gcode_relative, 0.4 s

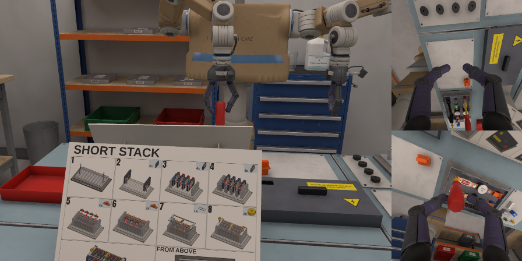R 389 -42 224, 0 0 -100, 36 -93 0, 39, tips 0 -28 146, 0 28 147. L 347 332 226, 0 0 -100, 100 0 0, 24, tips 0 20 146, 0 -20 146. Base. Camera 1551 25 537, -94 -12 -32, -13 99 1

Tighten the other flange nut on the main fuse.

T1 G91 G1 X0.3 Y0.6 Z0.0 A0.0 B0.1 C46.4 S39.0
T2 G91 G1 X0.0 Y0.0 Z0.0 A0.0 B0.0 C0.0 S24.3
